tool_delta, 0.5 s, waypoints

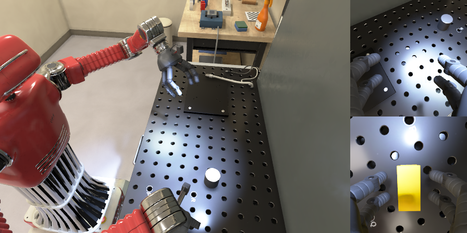R 3 658 209, 12 96 23, 88 0 -47, 61, tips 18 -39 147, 18 38 146, -18 39 147, -18 -38 146. L 35 513 644, 52 72 -46, -66 0 -75, 85, tips 18 51 147, 18 -50 147, -18 -50 147, -18 50 147. Camera 703, 0 72 69, 100 0 0

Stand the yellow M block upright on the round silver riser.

R501500509499433501501t500500500i500500500m500500500r500500500 L500500500500500500501t500500500i500500500m500500500r500500500
